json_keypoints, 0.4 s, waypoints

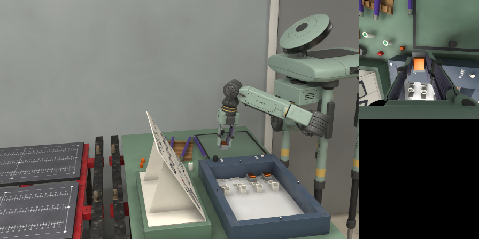R 605 77 951, 10 -11 -99, -97 22 -12, 30. Base. Camera 1518 1678 1675, -38 -87 -32, -91 41 -2
{"arm": {"points": [592.9, 90.3, 1070.0, 629.1, 71.6, 954.4, 581.2, 82.6, 948.3]}, "base": [0.0, 0.0, 0.000]}

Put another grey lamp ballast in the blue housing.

{"arm": {"points": [604.9, 220.8, 1043.4, 629.2, 204.1, 926.6, 610.0, 208.8, 923.7]}, "base": [-0.1, 0.1, 0.000]}
